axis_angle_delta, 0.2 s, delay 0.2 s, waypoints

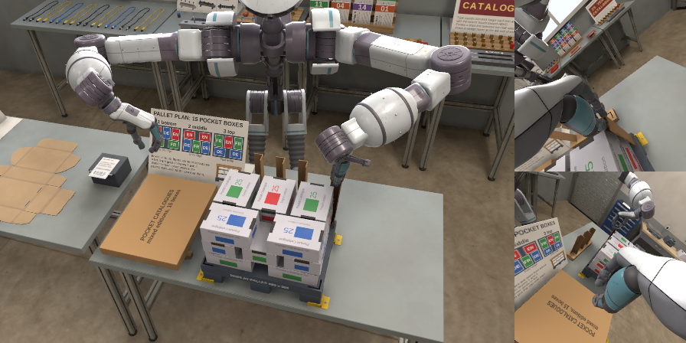R 475 -421 1086, 0 0 -100, 12 99 0, 20, tips 22 38 153, 30 78 155, 6 78 154. L 559 210 1000, 1 -8 -100, 96 -28 3, 0, tips 23 -46 153, 32 -68 154, 6 -67 155. Base. Camera 1657 38 2035, -74 -6 -67, -4 100 -5

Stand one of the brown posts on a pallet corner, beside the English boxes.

right position: 0.0 0.1 0.0; rotation: 0.88 0.46 0.09 0.6; gripper: 2.1; thumb: 0.0 0.0 0.0; index: 0.0 0.0 0.0; middle: 0.0 0.0 0.0
left position: 0.0 0.0 0.5; gripper: 1.2; thumb: -0.1 0.7 -0.1; index: 0.0 -0.9 -0.1; middle: 0.0 -0.9 -0.1
base: 0.0 0.0 0.0
